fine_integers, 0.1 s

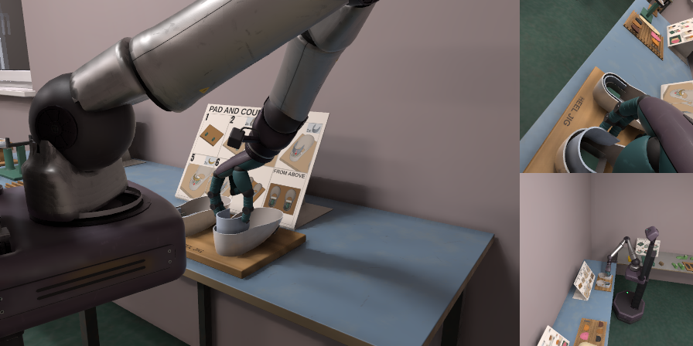R 367 142 876, -1 0 -100, -24 97 0, 50, tips 15 14 124, 23 79 126, 6 79 125, -10 41 58, -22 42 52. Base. Camera -88 -525 1160, 60 76 -24, 79 -62 0
36661,14241,87650,3776,-31111,-19,5001,1465,1369,12435,2345,7852,12561,633,7888,12528,-979,4139,5767,-2189,4158,5215,0,0,0

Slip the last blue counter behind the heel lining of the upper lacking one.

36665,14316,86355,3771,-31170,-7,3518,1515,1719,12435,2345,7652,12561,632,7611,12433,-985,4152,5756,-2133,4081,5284,0,3,0
